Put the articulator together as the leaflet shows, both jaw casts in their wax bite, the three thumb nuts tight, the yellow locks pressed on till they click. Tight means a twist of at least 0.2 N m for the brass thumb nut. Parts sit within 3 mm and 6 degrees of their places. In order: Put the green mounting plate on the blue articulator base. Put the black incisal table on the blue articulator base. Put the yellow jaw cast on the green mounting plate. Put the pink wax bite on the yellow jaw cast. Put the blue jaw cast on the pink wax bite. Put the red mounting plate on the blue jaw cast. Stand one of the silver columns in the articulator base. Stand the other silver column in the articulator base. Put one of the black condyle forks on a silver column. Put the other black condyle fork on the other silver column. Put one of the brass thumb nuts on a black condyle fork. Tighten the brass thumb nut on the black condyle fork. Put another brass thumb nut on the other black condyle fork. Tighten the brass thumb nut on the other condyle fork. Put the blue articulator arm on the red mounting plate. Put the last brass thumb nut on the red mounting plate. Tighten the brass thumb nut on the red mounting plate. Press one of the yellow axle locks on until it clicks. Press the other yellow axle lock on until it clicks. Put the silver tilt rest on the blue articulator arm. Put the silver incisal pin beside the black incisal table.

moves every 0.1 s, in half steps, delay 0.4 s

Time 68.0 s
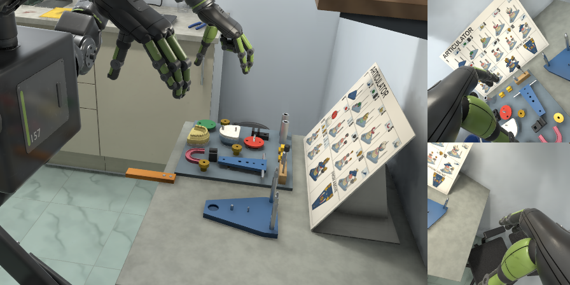C530 R477566409500600500595500468096t515488623i521606624m504606625r487607622l472604602e423539351 L509593503500600500402500522096t515512623i523394624m506394625r490460566l478461560e440547571

R482498425498522499500
R482498425499522502500
R482498425499522502500
R484500426498520499500e466524478
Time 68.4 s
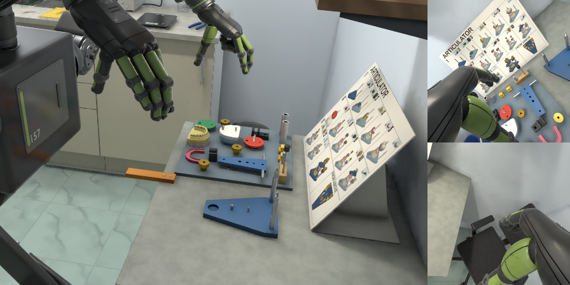C530 R473566393500600500588500453096t515488623i521606624m504606625r487607622l472604602e415543343 L509593503500600500402500522096t515512623i523394624m506394625r490460566l478461560e440547571

R483498428498518499500
R483498437500514500500
R488498450500510500500
R492498470
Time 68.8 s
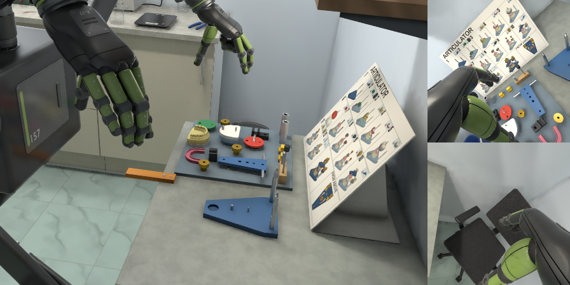C530 R469567376499600500579501439096t515488623i521606624m504606625r487607622l472604602e408549337 L509593503500600500402500522096t515512623i523394624m506394625r490460566l478461560e439547571

hold
R500498500
hold
hold
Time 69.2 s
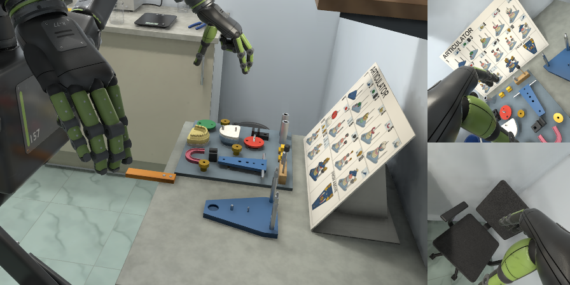C530 R466566363500600500573500431096t515488623i521606624m504606625r487607622l472604602e402555333 L509592503500600500402500522096t515512623i523394624m506394625r490460566l478461560e439547571

hold
hold
L500498504
L500498513502500501500
L501496527e488504507
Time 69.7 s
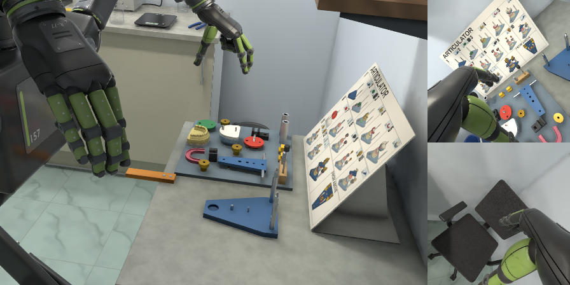C530 R466566363500600500573500431096t515488623i521606624m504606625r487607622l472604602e402556332 L509593503500600500402500522096t515512623i523394624m506394625r490460566l478461560e440547571

L500494538504502500500e480506510
L498494546506502501500e476510513
L497496554505504503500e474516517
L497498563505506504500e471520519
L494502570505506504500e468524520
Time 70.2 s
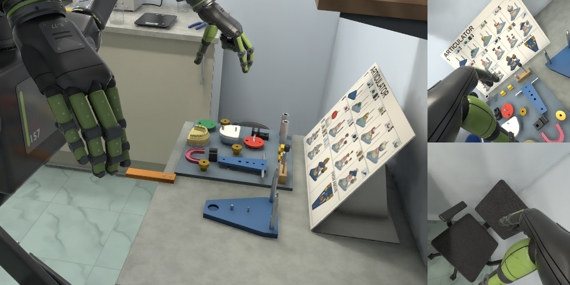C530 R466566363500600500573500431096t515488623i521606624m504606625r487607622l472604602e402556332 L509592506499600501402499522096t515512623i523394624m506394625r490460566l478461560e438547572

L491504571505510504500e467528522
L487508569504512506500e472534522
L484514567503516508500e472538522
L484518563501520507500e475542521
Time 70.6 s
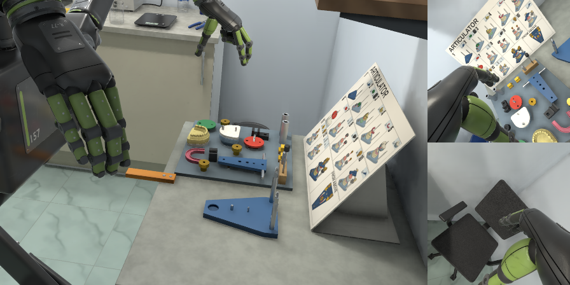C530 R466566363500600500573500431096t515488623i521606624m504606625r487607622l472604602e402556332 L509592518498600505403497525096t515512623i523394624m506394625r490460566l478461560e432551576

L484524557499524506500e480544519
L485528550497528505500
L487530542498530504500
L489532532496532503500e496544514
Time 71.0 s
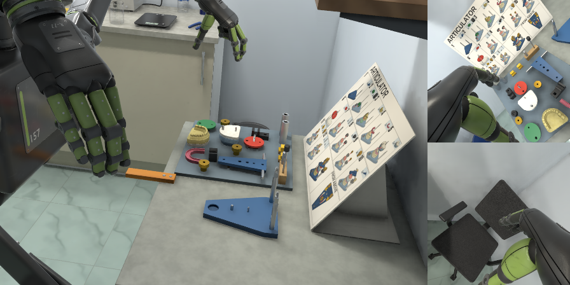C530 R466566363500600500573500431096t515488623i521606624m504606625r487607622l472604602e402556332 L506594534494600507406492534096t515512623i523394624m506394625r490460566l478461560e425559582

L492534523495536502500e503548512
L495532515496536500500e511548510
L498530510496536498500e514542507
L498526504495536497500e511534505
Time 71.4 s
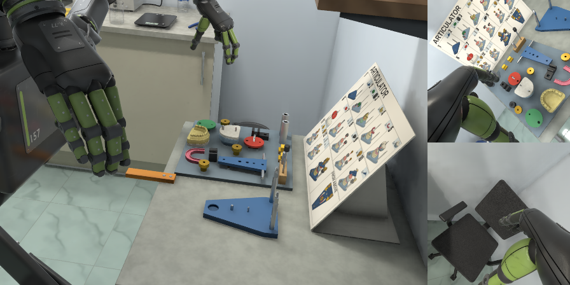C530 R466566363500600500573500431096t515488623i521606624m504606625r487607622l472604602e402556332 L503600546492599507415489552096t515512623i523394624m506394625r490460566l478461560e421569586

L500524500495534496500e514526502
L502520496495530496500e517524501
L502516496495526496500e517524501
L503512495496524494500e515520501
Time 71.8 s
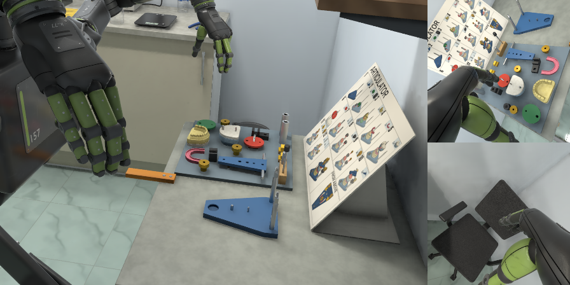C530 R466566363500600500573500431096t515488623i521606624m504606625r487607622l472604602e402556332 L502607550493600504433492574096t515512623i523394624m506394625r490460566l478461560e423580588

L503510495498518495500
L503506495499514497500
L502502496498510499500
hold
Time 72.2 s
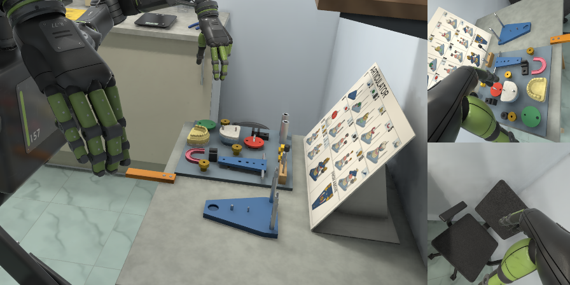C530 R466566363500600500573500431096t515488623i521606624m504606625r487607622l472604602e402556332 L502612550497600501452498588096t515512623i523394624m506394625r490460566l478461560e426585588

hold
hold
hold
hold
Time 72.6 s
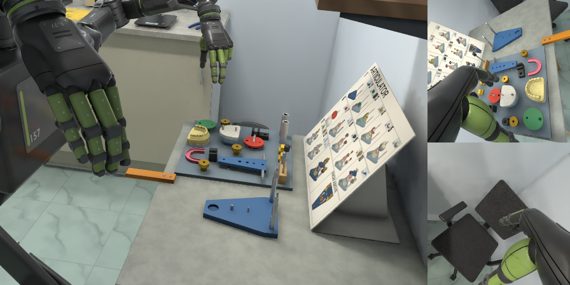C530 R466566363500600500573500431096t515488623i521606624m504606625r487607622l472604602e402556332 L503614549500600500462500593096t515512623i523394624m506394625r490460566l478461560e428587588

L499496497
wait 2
L499498497
hold
L499502497t500495501i500507501m500506500
L498522499t500488501i500515501m500512500
L500548500t500487501i500514501m500512500
L500576500501500498500t500488500i501510500m500512500
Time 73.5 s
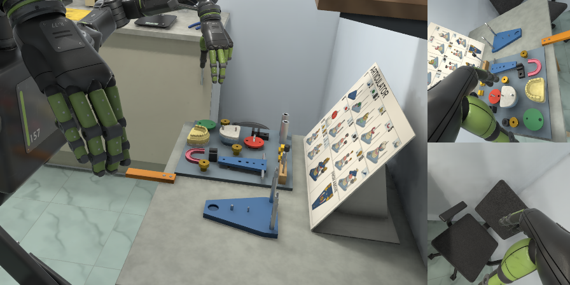C530 R466566363500600500573500431096t515488623i521606624m504606625r487607622l472604602e402556332 L503614549500600500463500593096t515512623i523394624m506394625r490460566l478461560e428587588

L499598497t500495500i501504500m500505500
L498606499t500496500i500502500m500505500
L500604500t500493500i500502500r500500499l500500499
L501584498t500499500i500499500m501500500
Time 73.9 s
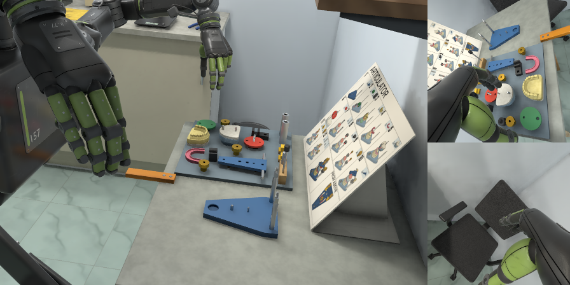C530 R466566363500600500573500431096t515488623i521606624m504606625r487607622l472604602e402556332 L503622549500600500463500593077t515499624i523410626m506406625r490460566l478461560e427586588

L499558497502498501500t500501500i500499500m501500500
L498528499t500502500
L498506499501500498500i500501500m500501500r500500501
hold
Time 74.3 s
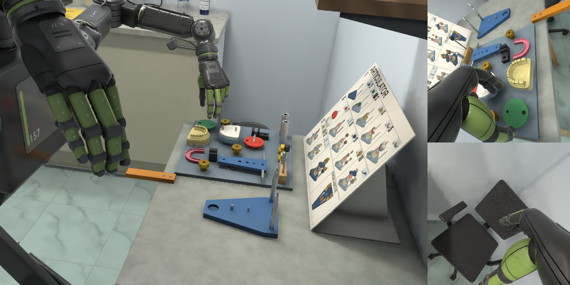C530 R466566363500600500573500431096t515488623i521606624m504606625r487607622l472604602e402556332 L503645549500600500463500593064t515492624i524413626m506412625r490460566l478461560e425586588

L501496498
hold
hold
L499508502
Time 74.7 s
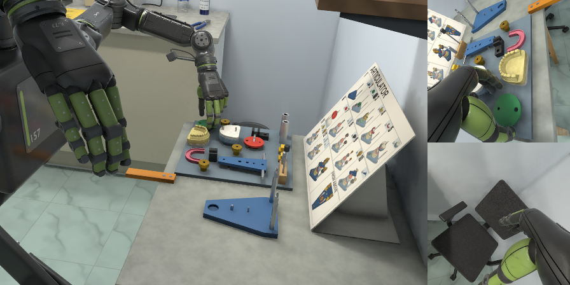C530 R466566363500600500573500431096t515488623i521606624m504606625r487607622l472604602e402556332 L503651549500600501462500593066t515494624i524413626m507412625r490460566l478461559e426586588

L501518503
L500518500
L498514499
hold
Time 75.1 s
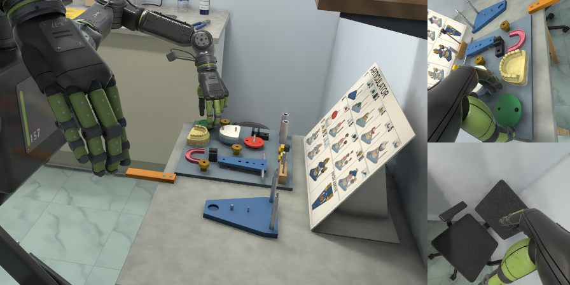C530 R466566363500600500573500431096t515488623i521606624m504606625r487607622l472604602e402556332 L503651549500600501462500593066t515494624i524413626m507412625r490460566l478461559e426586588

hold
L501498498t500494500i500505500m500506500
Lt500498500i499500500m500501500
Lt500492500i500503500m500503500r500499498
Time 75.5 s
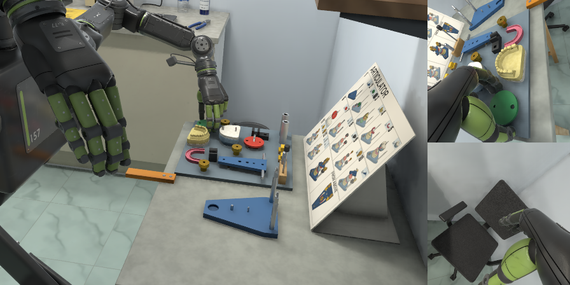C530 R466566363500600500573500431096t515488623i521606624m504606625r487607622l472604602e402556332 L503655549500600500462500593066t515494624i524413626m507413625r490460566l478461559e427586588

Lt500496500i500504500m500505500r500499500
Lt500496500i500504500
Lt500501500i500500499m500505500r500500501
Lt500495500i500501500m500501500
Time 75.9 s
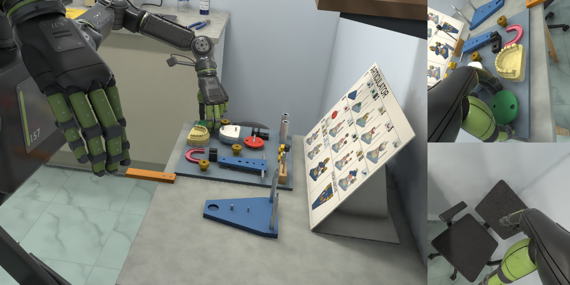C530 R466566363500600500573500431096t515488623i521606624m504606625r487607622l472604602e402556332 L503655549500600500462500593061t515491624i523415626m507415625r490460566l478461559e427586588

Lt500487499i500505500m500504499r500500497l501499498
Lt501481497i499508499m500507498
Li499508499r500500497l501499497
Lt501482497i499510499m499510498r500500497
Lr500500497l500500498
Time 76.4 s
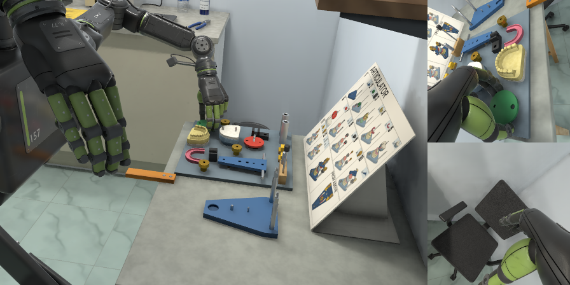C530 R466566363500600500573500431096t515488623i521606624m504606625r487607622l472604602e402556332 L503655549500600500462500593054t515487625i524418625m507419626r490459566l478461559e427586588

Lr500500497l500500498
hold
Lr500499497l500499498
hold
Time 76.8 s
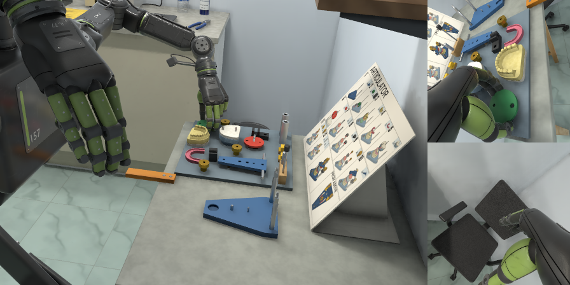C530 R466566363500600500573500431096t515488623i521606624m504606625r487607622l472604602e402556332 L503655549500600500462500593052t515485624i524418625m506419625r490459562l479460556e427586588

Lr500499497l500499498
L498494499
L498490499
L498484499r499499499l500499499e497506501
L498478499
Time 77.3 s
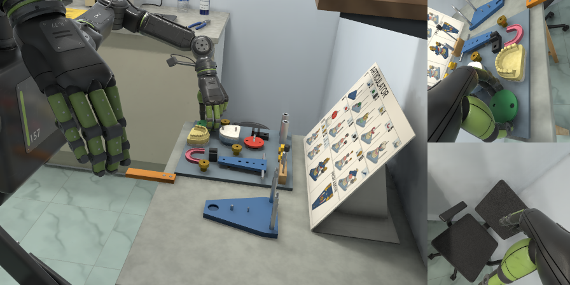C530 R466566363500600500573500431096t515488623i521606624m504606625r487607622l472604602e402556332 L503655549500600500462500593052t515485624i524419625m506419625r490459558l478459553e427586588

L501478498
L501484498
L498490499499500502500
L498496499
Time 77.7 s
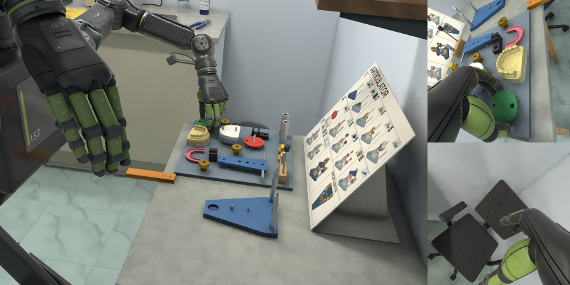C530 R466566363500600500573500431096t515488623i521606624m504606625r487607622l472604602e402556332 L503653550500600501462500593052t515485624i524419625m506419625r490458556l478458551e426587588

hold
L501498498
hold
hold
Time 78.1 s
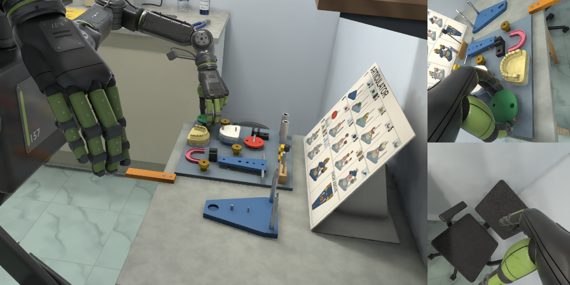C530 R466566363500600500573500431096t515488623i521606624m504606625r487607622l472604602e402556332 L503650549500600500462500593052t515485624i524419625m506419625r489458556l478458551e426587588

L501478489
L505458476
L510458445
L519468414
L522484397502498501500
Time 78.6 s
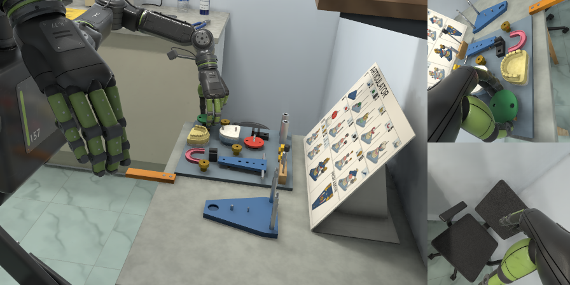C530 R466566363500600500573500431096t515488623i521606624m504606625r487607622l472604602e402556332 L503649549499600500462500593052t515485624i524419625m506419625r489458556l478458551e426587588

L523498394
L523504394
L523504396
L521506395
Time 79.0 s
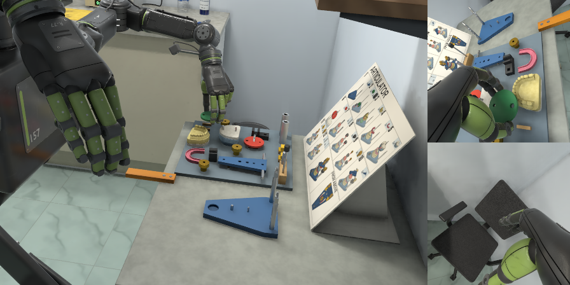C530 R466566363500600500573500431096t515488623i521606624m504606625r487607622l472604602e402556332 L506642535500600500462500592052t515485624i524419625m506419625r489458556l478458551e430588588

L521506395499498497500
L521506395e581520454
L521506395e579520449
L523504396500498500500e579524440
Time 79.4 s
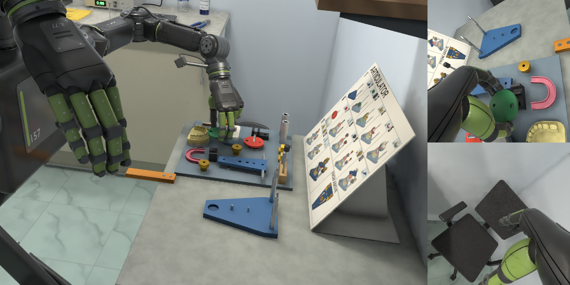C530 R466566363500600500573500431096t515488623i521606624m504606625r487607622l472604602e402556332 L511643512499600501461499592052t515485624i524419625m506419625r489458556l478458551e446594584

L521506395e575524434
L521506395e572518428
L520506397e566516421
L522508397t500483497m501509498r500499500e561510418
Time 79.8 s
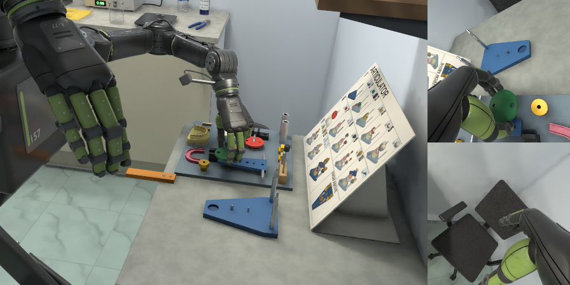C530 R466566363500600500573500431096t515488623i521606624m504606625r487607622l472604602e402556332 L516645488500600500461500592052t515485624i524419625m506419625r489458556l478458551e464600574

L519512403501498498500e551512420
L514518429e533516438
L506524459e515518463
L501518483e505510485
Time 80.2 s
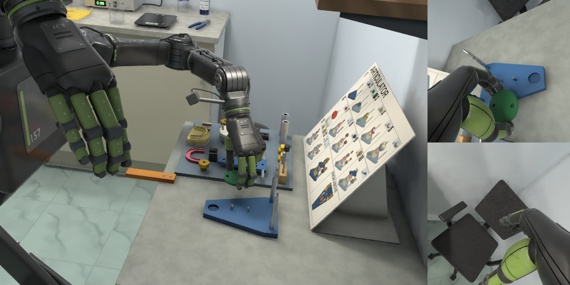C530 R466566363500600500573500431096t515488623i521606624m504606625r487607622l472604602e402555332 L522647465499600500460499592052t515485624i524419625m506419625r489458556l478458551e480604557

hold
hold
hold
hold
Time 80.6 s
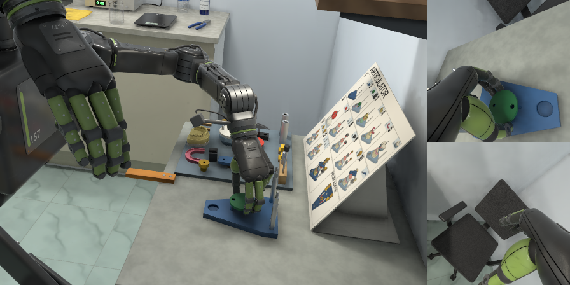C530 R466567362500600500573500431096t515488623i521606624m504606625r487607622l472604602e402556332 L524652451499600501459499591052t514486624i524419625m507419625r490457556l478458551e489607543

hold
L498498504
hold
L498498504t502482497
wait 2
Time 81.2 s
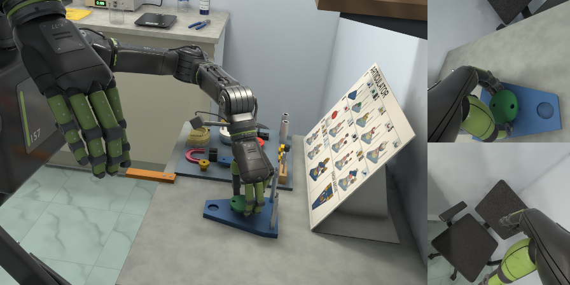C530 R466567363500600500573500431096t515488623i521606624m504606625r487607622l472604602e402556332 L525652450500600501459499591052t514486624i524419625m507420625r490457556l478458551e489607543

hold
L497500501498500499500
L495500502
L495502502498500499500
L495504502
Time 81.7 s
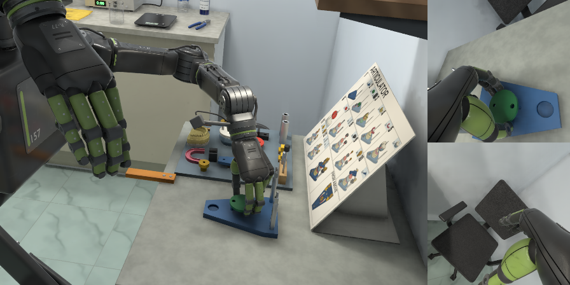C530 R466567363500600500573500431096t515488623i521606624m504606625r487607622l472604602e402556332 L525652451500600501459499591052t515486624i524419625m507420625r490457556l478458551e489607543

L497506501
L499506502
L499506502
L497508501
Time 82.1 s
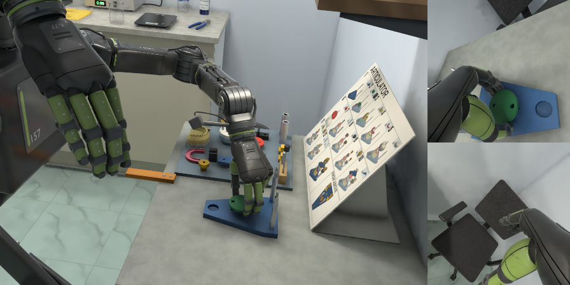C530 R466567363500600500573500431096t515488623i521606624m504606625r487607622l472604602e402556332 L524652451500600500459500591052t515486624i524419625m507420625r490457556l478458551e488608544

L497508501
L499504502
hold
hold
